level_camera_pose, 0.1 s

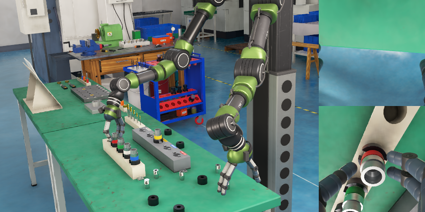R -246 682 1801, 0 100 1, 56 -1 83, 39, tips 0 -28 145, 12 28 147, -12 27 146. L 233 694 1305, 0 100 0, 90 0 43, 126, tips 0 75 145, 12 -74 147, -12 -74 147. Base. Camera 781, -2 29 96, 100 6 0
R438671700500600501556499583039t500500500i500500500m500500500 L558674576500600500590500543126t500500500i500500500m500500500 B500500500

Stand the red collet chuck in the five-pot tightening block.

R438671700500600501556500583038t500502501i500497500m500498501
